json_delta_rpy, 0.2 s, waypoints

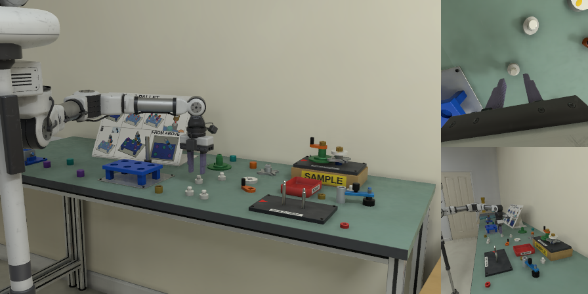R 821 -48 53, 0 -1 -100, 22 -98 1, 36. Base. Camera -367 -1213 500, 73 65 -21, 66 -75 1

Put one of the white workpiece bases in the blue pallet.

{"arm": {"position": {"x": 9.7, "y": 1.3, "z": -14.1}, "rotation": {"roll": 0.1, "pitch": -0.3, "yaw": 0.0}}}
